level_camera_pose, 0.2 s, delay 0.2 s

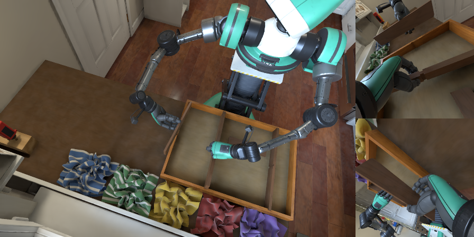R 63 895 449, 95 0 -30, 0 100 0, 44, tips 14 14 124, 22 72 125, 4 73 125, -12 69 122, -27 68 109. L 251 970 356, 0 99 17, 97 4 -24, 10, tips 15 -35 124, 23 -59 125, 6 -60 125, -10 -43 56, -22 -42 51. Base. Camera 1764, 6 88 47, 100 -7 0
R516724362595500470500600500044t500500500i500500500m500500500r500500500l500500500 L563743339500599517597504476010t500500500i500500500m500500500r500500500l500500500 B500500500

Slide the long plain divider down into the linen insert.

R516724362595500470500600500029t502532493i499480494m501490497r499497499 L563742339500599517597504477000t505474489i497514494m500513494l501501500
